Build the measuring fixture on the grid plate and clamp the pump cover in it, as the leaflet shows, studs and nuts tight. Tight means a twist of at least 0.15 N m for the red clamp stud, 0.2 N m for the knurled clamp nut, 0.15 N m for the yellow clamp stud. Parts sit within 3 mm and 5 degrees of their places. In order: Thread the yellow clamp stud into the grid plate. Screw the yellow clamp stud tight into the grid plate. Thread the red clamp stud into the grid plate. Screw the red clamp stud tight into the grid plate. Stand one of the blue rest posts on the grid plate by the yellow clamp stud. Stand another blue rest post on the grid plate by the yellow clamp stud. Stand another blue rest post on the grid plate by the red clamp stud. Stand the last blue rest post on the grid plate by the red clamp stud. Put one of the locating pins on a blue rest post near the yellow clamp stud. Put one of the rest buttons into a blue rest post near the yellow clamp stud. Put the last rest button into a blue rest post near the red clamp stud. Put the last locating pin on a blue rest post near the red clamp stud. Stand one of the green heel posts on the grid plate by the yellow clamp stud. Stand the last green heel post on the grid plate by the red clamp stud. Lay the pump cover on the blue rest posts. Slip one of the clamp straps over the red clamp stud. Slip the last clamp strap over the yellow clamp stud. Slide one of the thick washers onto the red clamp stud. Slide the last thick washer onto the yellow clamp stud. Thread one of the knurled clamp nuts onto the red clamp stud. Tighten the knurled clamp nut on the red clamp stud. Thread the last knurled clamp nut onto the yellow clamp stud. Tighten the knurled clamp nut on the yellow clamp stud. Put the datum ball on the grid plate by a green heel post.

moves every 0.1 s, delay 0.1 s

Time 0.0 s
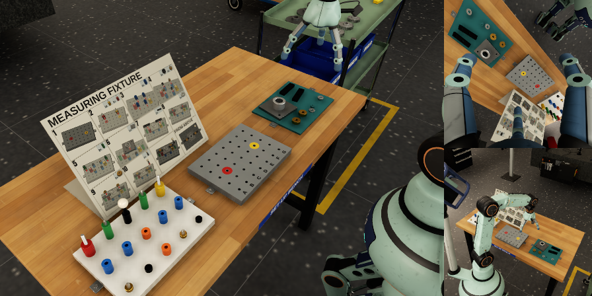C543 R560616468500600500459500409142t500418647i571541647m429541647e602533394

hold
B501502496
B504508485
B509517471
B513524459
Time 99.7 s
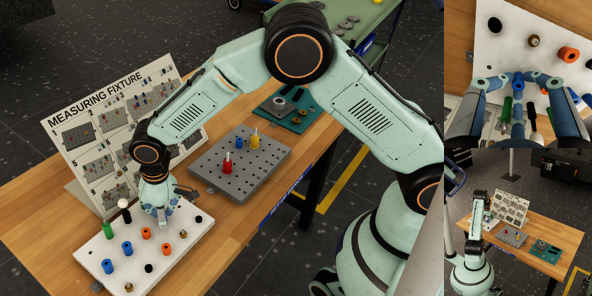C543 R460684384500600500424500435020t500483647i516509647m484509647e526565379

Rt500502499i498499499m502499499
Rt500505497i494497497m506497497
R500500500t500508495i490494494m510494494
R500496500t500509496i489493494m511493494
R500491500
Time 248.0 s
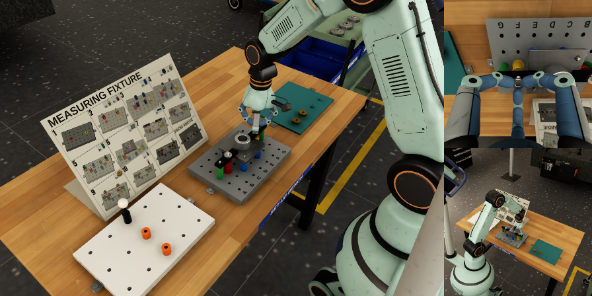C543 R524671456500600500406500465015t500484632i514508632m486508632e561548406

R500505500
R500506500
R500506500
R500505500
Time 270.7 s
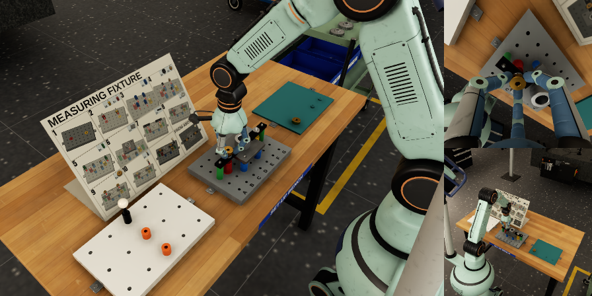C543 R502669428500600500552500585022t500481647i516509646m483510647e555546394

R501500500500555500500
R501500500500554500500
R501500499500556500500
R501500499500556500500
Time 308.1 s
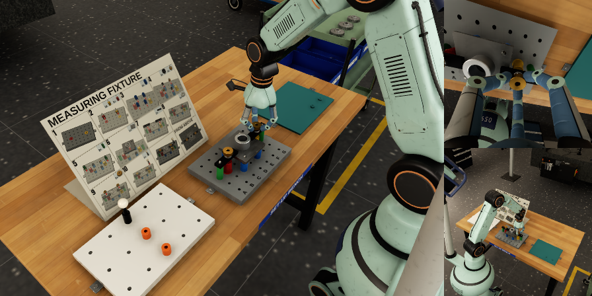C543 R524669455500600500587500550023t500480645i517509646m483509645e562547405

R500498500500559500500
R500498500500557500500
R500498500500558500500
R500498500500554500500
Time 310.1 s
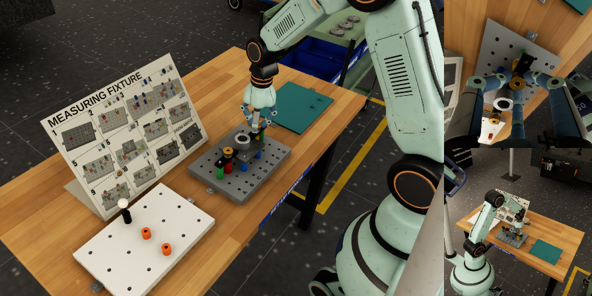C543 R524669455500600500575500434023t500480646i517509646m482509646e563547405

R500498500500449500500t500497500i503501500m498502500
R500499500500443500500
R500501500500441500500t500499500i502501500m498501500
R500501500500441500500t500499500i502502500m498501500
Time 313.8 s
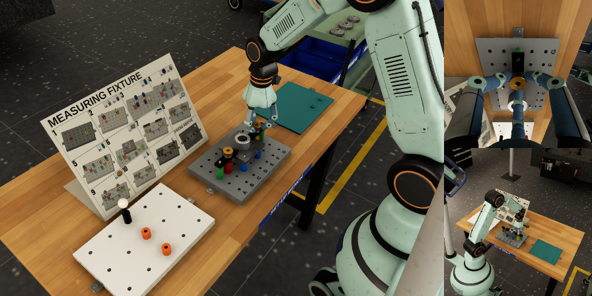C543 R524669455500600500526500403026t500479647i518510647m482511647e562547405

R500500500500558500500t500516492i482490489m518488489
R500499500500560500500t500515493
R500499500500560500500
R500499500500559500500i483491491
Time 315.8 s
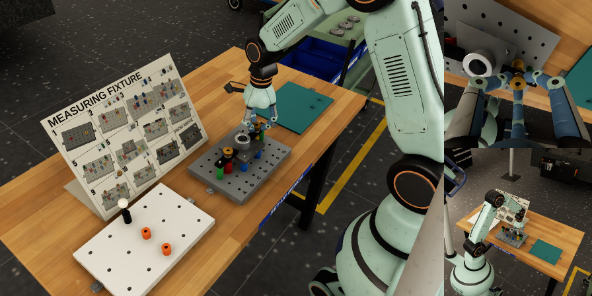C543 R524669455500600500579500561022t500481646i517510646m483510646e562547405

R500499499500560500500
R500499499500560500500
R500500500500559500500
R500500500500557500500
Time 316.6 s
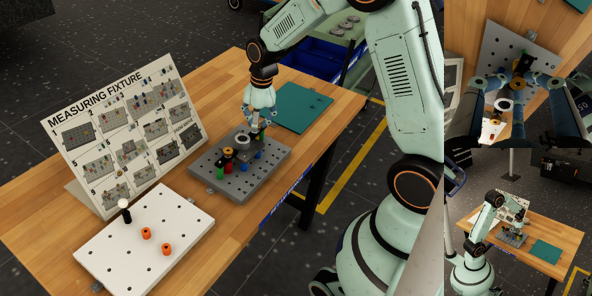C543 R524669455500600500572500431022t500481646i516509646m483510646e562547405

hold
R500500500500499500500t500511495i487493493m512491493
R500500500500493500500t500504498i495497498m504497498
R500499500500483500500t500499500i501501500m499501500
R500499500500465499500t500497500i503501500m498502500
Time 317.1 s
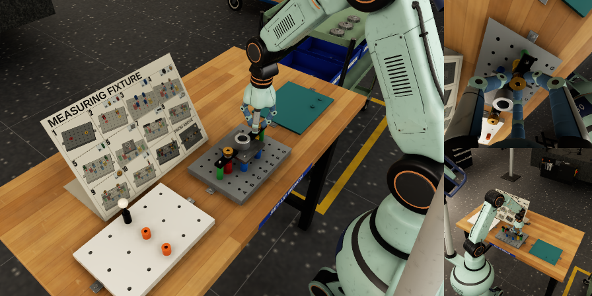C543 R524669455500600500580501440024t500480646i517510646m482510646e562547405

R499500500500449499500t500496500i504502500m497502500
R499500500500443500500
R500500500499441500500
R501500500500441500500t500499500i502501500m499501500
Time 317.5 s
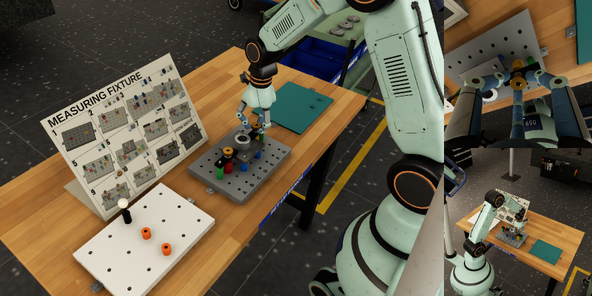C543 R524669455500600500600500506031t500476646i520512646m479512646e562547405

R501500500500441500500t500499500m499501500
R500500500500440500500t500499500
R500500500500441500500
R500500500500441500500
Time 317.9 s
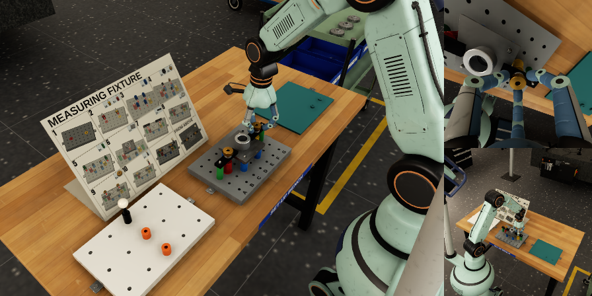C543 R524669455500600500548500588034t500475646i522513646m478513646e562547405

R500500500500441500500
R500500500499441500500
R500500500499441500500
R500500500500440500500
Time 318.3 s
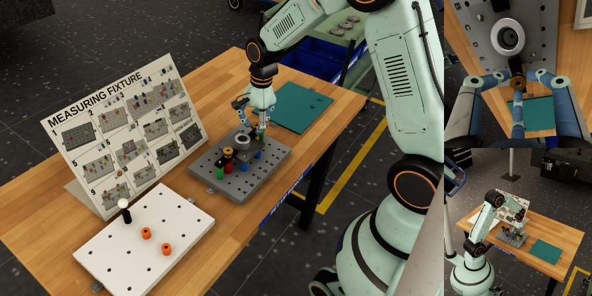C543 R524669455500600500473500596034t500475646i522513646m478513646e562547405

R500500500500440500500
R500500500500440500500
R500500500500441500500
R500500500500441500500
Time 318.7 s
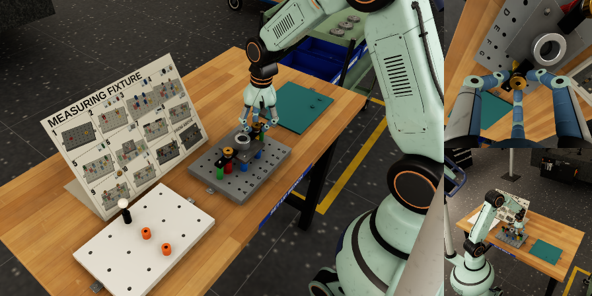C543 R524669455500600500408500539034t500475646i522513646m478513646e562547405

R500500500500440500500
R500500500500440500500
R500500500500441500500
R500500500500441500500
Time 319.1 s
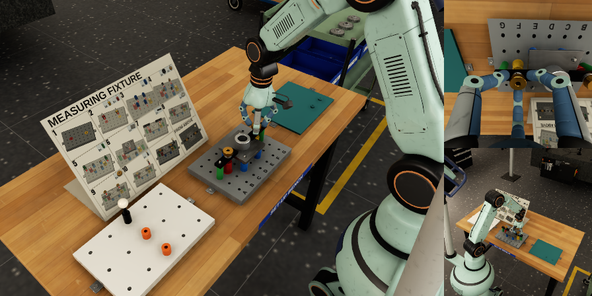C543 R524669455500600500418500443034t500475646i522513646m478513646e562547405

R500500500500440500500
R500500500500441500500
R500500500500441500500
R500500499500441500500
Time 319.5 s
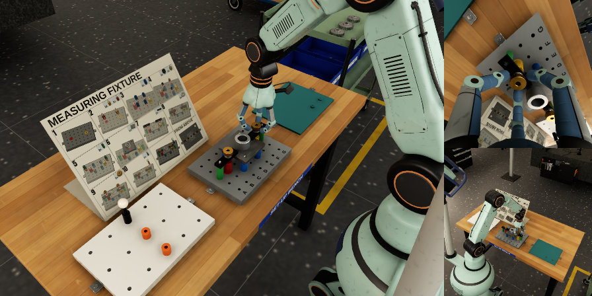C543 R524669455500600500481500402034t500475646i522513646m478513646e562547405

R500500499500444500500
R500500500500466501500
R500500500500487501500
hold
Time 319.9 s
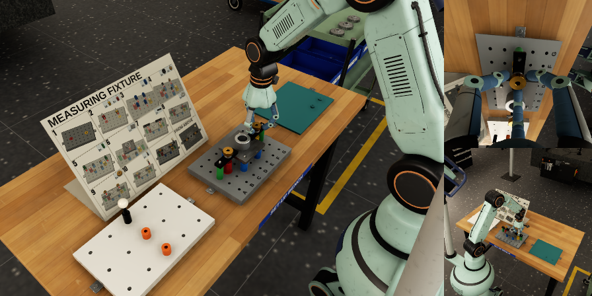C543 R524669455500600500545500411034t500475646i522513646m478513646e562547405

hold
Rt500505500i497498500m504498500
hold
R499499501m504498500
R499499501500502500500t500499500i497498500m504498500
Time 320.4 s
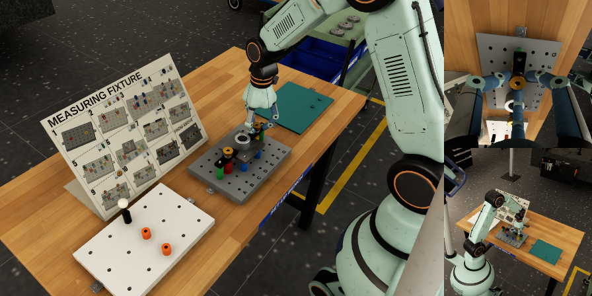C543 R524669455500600500545500411028t500478647i520511646m481511646e562547405

R500500500500508499500t500499500i497498500m504498500
R500500500500517500500t500501500i501500500m500499500
R500500500501534500500t500507498i494497497m507496497
R500500500500551500500t500512495i486493493m513492492
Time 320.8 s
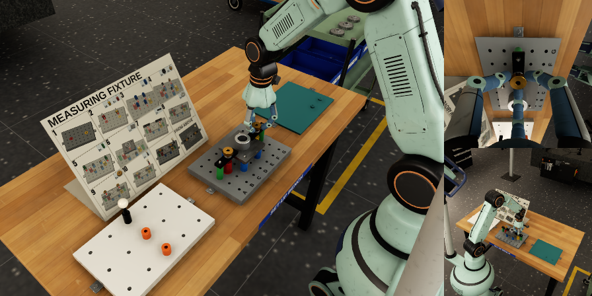C543 R524669455500600500533500406026t500478647i519510647m483511647e562547405

R500500500500559500500t500515493i481490490m519488489
R500500501500559500500m517489489
R500500500500559500500i483491491m517489490
R500500500500560500500
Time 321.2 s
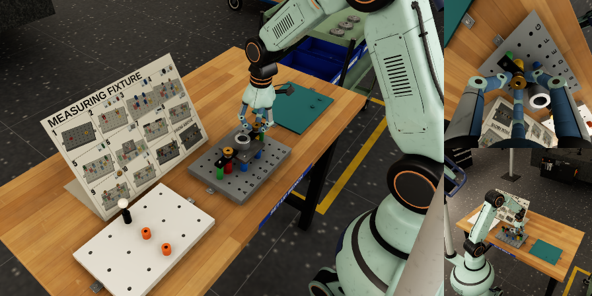C543 R524669455500600500444500417023t500481646i518509646m484510646e562547405

R500499500500560500500
R500499500500560500500
R500500500500559500500
R500500500500560500500
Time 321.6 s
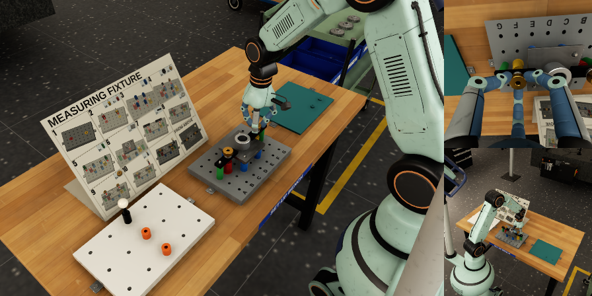C543 R524669455500600500400500491023t500481646i518509646m484510646e562547405

R499499499500560500500
R499499499500560500500
R500500500500561501500
R500500500500559501500
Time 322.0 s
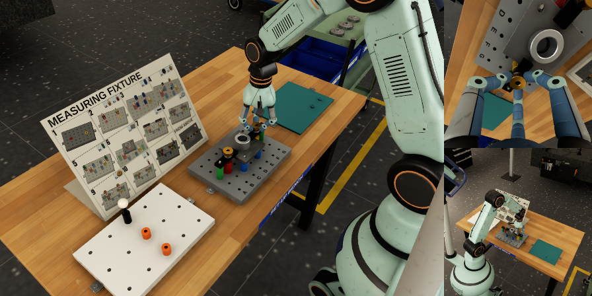C543 R524669455501600500424500565022t500480646i517509645m484510646e562547405

R499500500500560500500
R499500500500561500500
R499499500500560500500
R499499500500559500500
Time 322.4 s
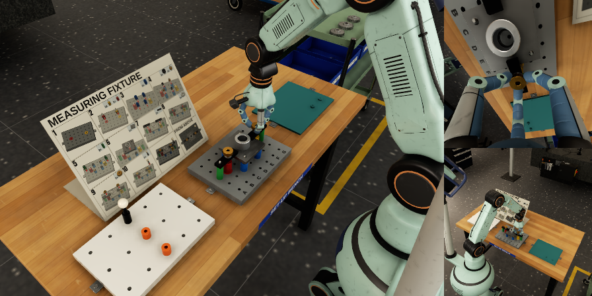C543 R524669455500600500514500599022t500480646i517509645m484510646e562547405

R499500500500560500500
R499500500501559500500
R500500500501559500500
R499500500500559500500
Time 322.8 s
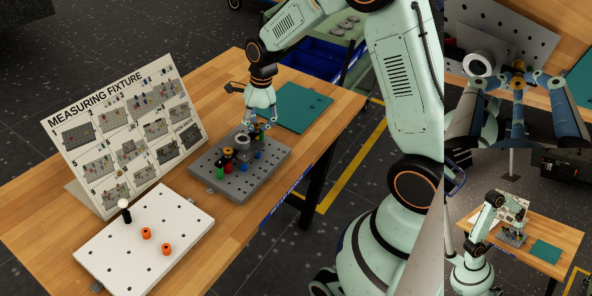C543 R524669455500600500580500560022t500481646i517510645m484510646e562547405

R499500500500560500500
R500500500500560500500
R500500500500560500500
R500500500500555500500
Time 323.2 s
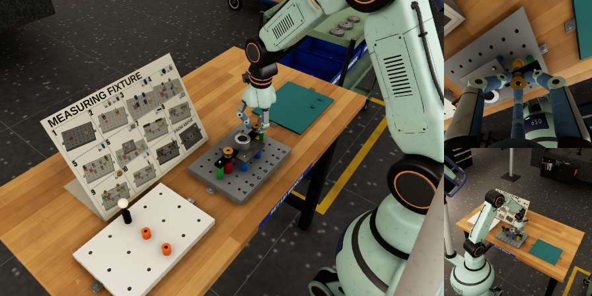C543 R524669455500600500594500466022t500481646i517509645m484510646e562547405

R500500500500536500500
hold
Rt500512495i487492493m514491492
Rt500509496i490494495m512492494
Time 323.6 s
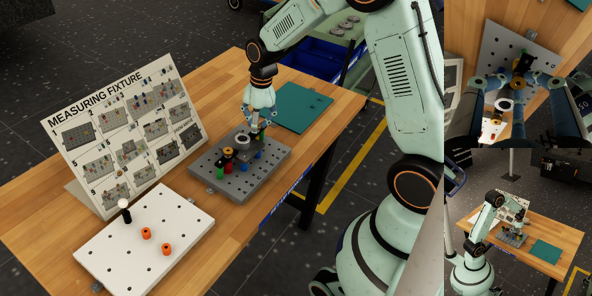C543 R524669455500600500571500430022t500481646i517509645m484510646e562547405

Rt500507497i492496497m509494496
R500500500500493500500t500503499i497498499m503498499
R500500500500483500500t500499500i501500500m499501500
R500500500500465500500t500497500i502501500m498502500
R500500500500449500500t500497500i503501500m498502500
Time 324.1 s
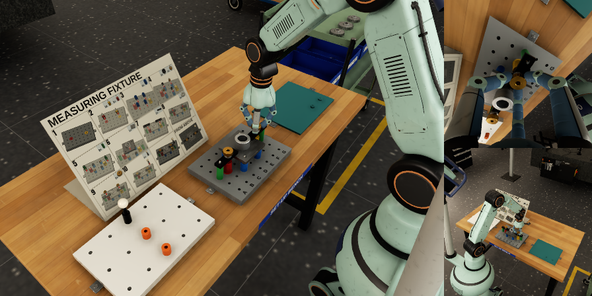C543 R524669455500600500579500439025t500480646i518510646m482510647e562547405

R500500500500442500500
R500500500500440500500
R500500500500440500500t500498500i501501500m498501500
R499499500500440500500m498501500
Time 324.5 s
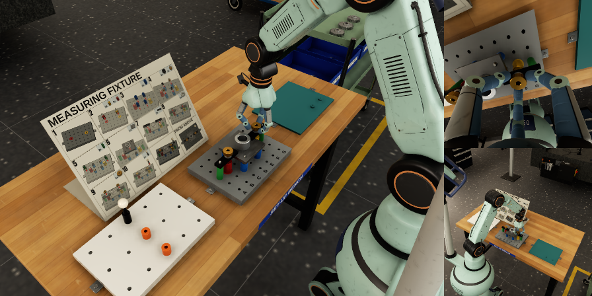C543 R524669455500600500596500527030t500477646i521511646m481512647e562547405

R499499500500440500500i501501500m498501500
R500500500500441500500t500499500
R501500500500441500500m499500500
R500500501500440500500
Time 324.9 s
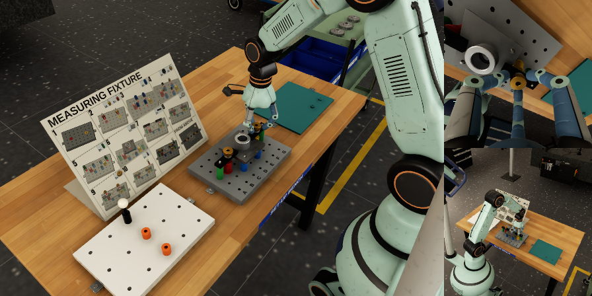C543 R524669455500600500549500587034t500475646i522512646m479513647e562547405

R500500501500441500500
R500500500500440500500
R500500500500440500500
R500500500500441500500
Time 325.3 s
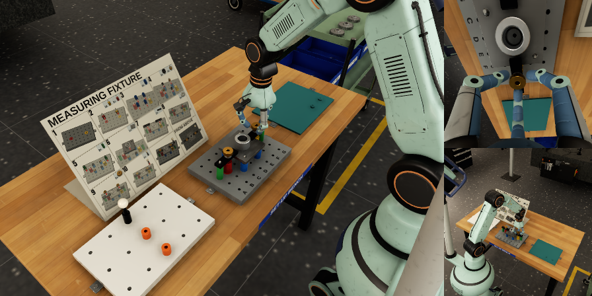C543 R524669455500600501452499588034t500475646i522512646m478513647e562547405

R500500500500440499500
R500500500500441499500
R499500500500441500500
R500500500500441500500
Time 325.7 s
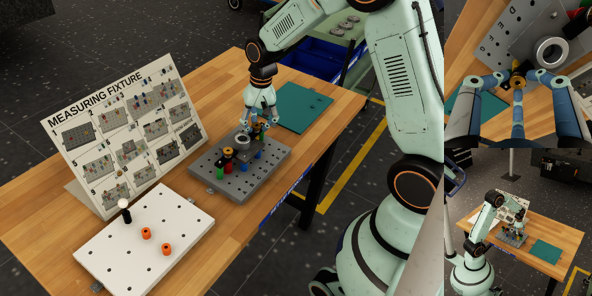C543 R524669455500600500404500528034t500475646i522512646m478513647e562547405

R500500500500440499500
R500500500500439499500
R500500500500441500500
R500500500500441500500
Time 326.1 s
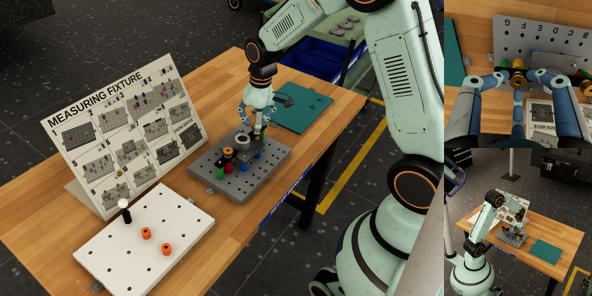C543 R524669455500600500425500434034t500475646i522512646m478513647e562547405

R500500500500440500500
R500500500500441500500
R500500500500440500500
R501500500500444500500
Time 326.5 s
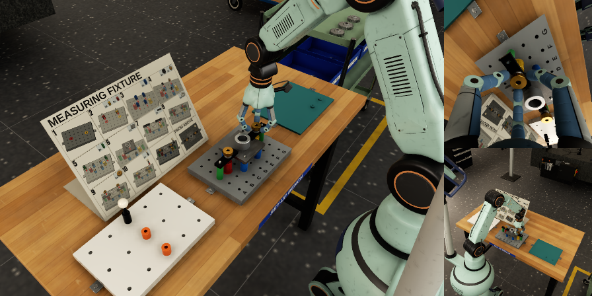C543 R524669455500600500504500400034t500475646i522512646m478513647e562547405

R501500500500465500500
R500500500500487500500
hold
hold
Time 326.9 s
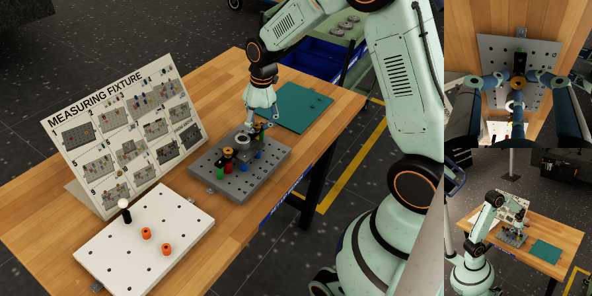C543 R524669455500600500545500411034t500475646i522512646m478513647e562547405

Rt500504500i497498500m504497500
hold
Rt500504500i497498500m505497500
R500501500500502500500t500504501i496498501m505498500
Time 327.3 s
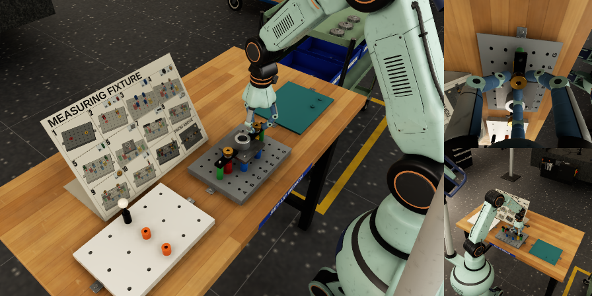C543 R524669455500600500545500411028t500478646i520511646m481511647e562547405

R500501500500508500500t500504501m505498500
R500500500500517500500t500502500i501501500m500500499
R500500500500535500500t500505497i492496496m508495496
R500501500500551500500t500511494i485492491m515490491
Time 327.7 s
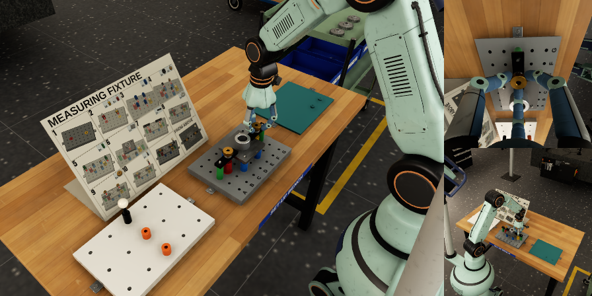C543 R524669455500600500526500403026t500480647i520511647m483511647e562547405

R500500500500557500500t500515492i479489488m520487488
R500500500500559500500i481490489m518488489
R500500500500560500500
R500499500500560500500i481491490
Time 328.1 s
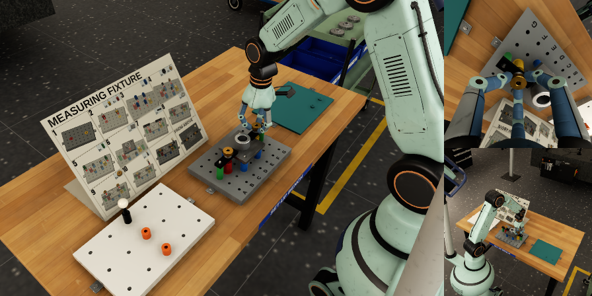C543 R524669456500600500444500417022t500481646i518510646m484509646e562547405

R500499499500560500500
R500499499500560500500
R500499499500559500500
R500499499500560500500
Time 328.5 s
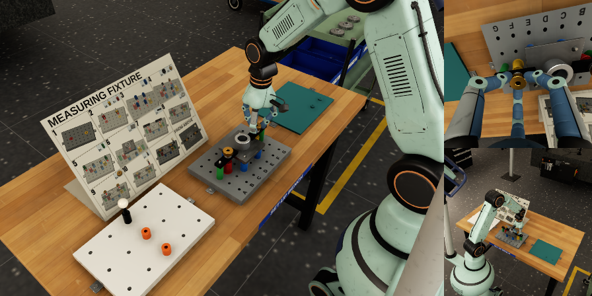C543 R524669455500600501400500491022t500481646i517510646m484509646e562547405

R500499500500559500500
R500500500500560501500
R500500500500560501500
R499499500500560500500
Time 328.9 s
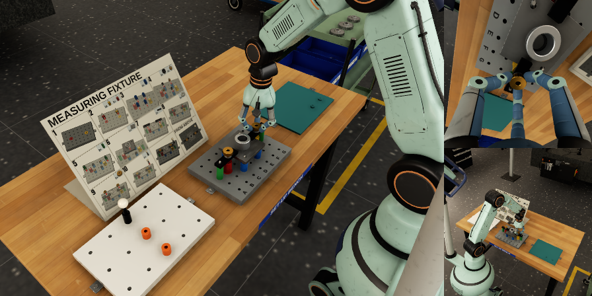C543 R524670455500600500439500579022t500481646i517510646m484509646e562547405

R499499500500560500500
R499499500500560501500i483490491
R499499500500561501500
R499499500500559500500
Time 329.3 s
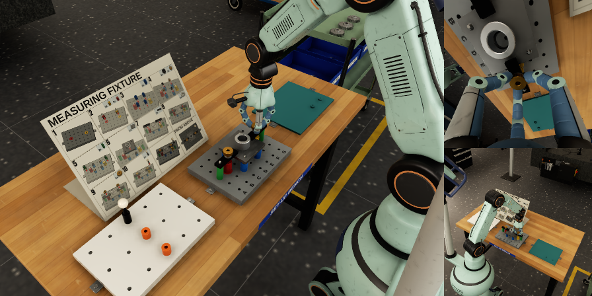C543 R524670455500600500513500599022t500481646i517510646m483509646e562547405

R499499500500559500500
R499499500501559500500
R499499500501560500500
R499499500500559500500
